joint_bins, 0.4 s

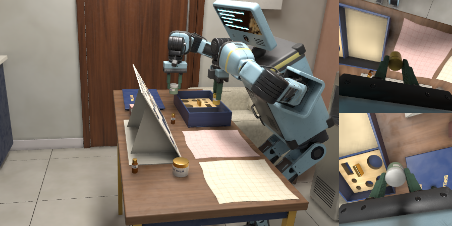R joints 142 22 -93 88 -72 95 -23, 528 -78 127, 1 0 -100, 100 -1 1, 42. L joints 143 47 -79 121 -65 104 -101, 395 189 162, 0 0 -100, 0 100 0, 31. Torso joints 321. Base. Camera 859 1498 589, -18 -92 -35, -98 18 4

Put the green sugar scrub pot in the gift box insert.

131 159 132 176 132 128 145 75 128 128 128 128 128 128 128 58 128 128 128 128
